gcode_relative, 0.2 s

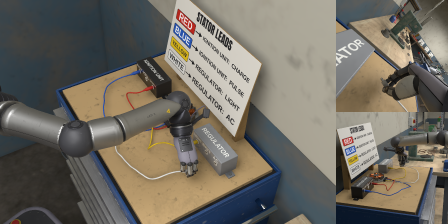R 383 -589 36, 0 0 -100, -55 -84 0, 6, tips 14 29 104, 19 48 106, 5 46 105, -9 36 47. Base. Camera -227 -1091 1067, 51 49 -71, 69 -72 0

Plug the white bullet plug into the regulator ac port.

G91 G1 X4.9 Y-8.2 Z2.3 A0.1 B-0.4 C3.9 S0.0
